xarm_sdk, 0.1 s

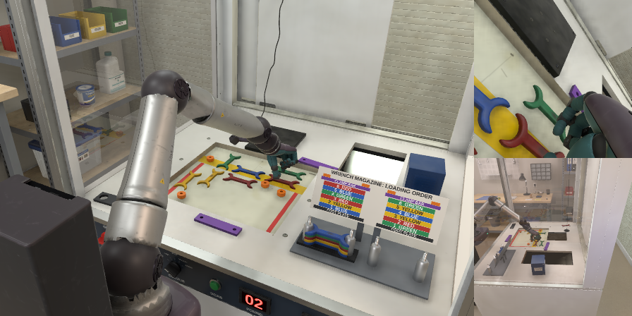R 726 -36 6, 3 -26 -97, 100 -1 3, 11, tips 18 28 106, 18 66 108, 6 43 74, -10 40 66, -22 39 60. Base. Camera -337 -417 693, 78 40 -49, 46 -89 1
arm.set_servo_cartesian([726.0, -35.7, 6.2, 177.9, 15.0, 89.1])
arm.set_gripper_position(100)
arm.move_thumb(17.6, 28.1, 106.0)
arm.move_index(18.0, 65.7, 107.6)
arm.move_middle(6.4, 43.1, 73.8)
arm.move_ring(-9.9, 40.4, 65.8)
arm.move_little(-21.5, 38.7, 59.9)
base.move(0.0, 0.0, 0.0)

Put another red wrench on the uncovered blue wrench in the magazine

arm.set_servo_cartesian([724.7, -37.2, -8.6, 178.0, 14.9, 89.1])
arm.move_thumb(17.6, 27.3, 106.8)
arm.move_middle(6.4, 43.2, 73.5)
arm.move_ring(-10.0, 40.6, 65.7)
arm.move_little(-21.3, 38.6, 60.0)
